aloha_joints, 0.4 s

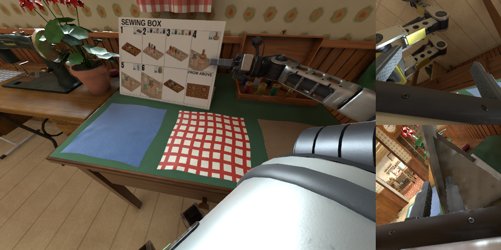R joints 130 109 -129 104 -16 39 -55, 447 -400 934, 78 63 -1, 54 -68 -49, 22. L joints 69 119 -51 134 133 -94 -81, 191 334 893, -8 -36 -93, 97 -23 0, 110. Torso joints 231. Base. Head -35 46. Camera 106 -46 1105, 57 -40 -72, -57 -82 0
[1.201, 2.069, -0.887, 2.339, 2.326, -1.642, -1.415, 1.00, 2.277, 1.894, -2.245, 1.820, -0.279, 0.687, -0.957, 0.20, 0.231, 0.000, 0.000, 0.000, -0.612, 0.803]

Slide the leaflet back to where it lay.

[1.201, 2.069, -0.887, 2.339, 2.326, -1.642, -1.415, 1.00, 2.276, 1.894, -2.244, 1.820, -0.279, 0.687, -0.956, 0.09, 0.231, 0.000, 0.000, 0.000, -0.612, 0.803]
